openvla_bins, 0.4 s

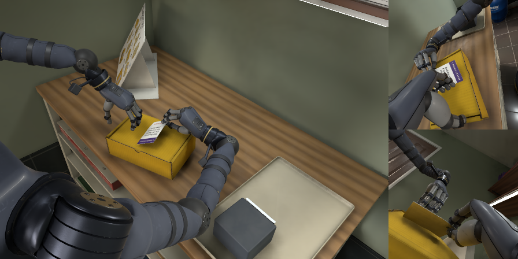R -93 -27 1022, -80 -4 60, -34 -79 -50, 0, tips 15 41 123, 23 52 125, 7 51 125, -10 43 56, -22 42 51. L -236 -20 989, -9 74 66, -97 -22 11, 65, tips 15 -7 124, 21 -87 125, 4 -87 125, -12 -88 122, -27 -89 109. Base. Camera 1653, 3 -75 -66

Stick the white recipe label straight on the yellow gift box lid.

130 132 129 129 129 127 0 128 128 128 128 128 128 128 128 128 128 128 128 128 128 128 139 136 125 128 130 131 174 128 128 128 128 128 128 128 128 128 128 128 128 128 128 128 128 128 128
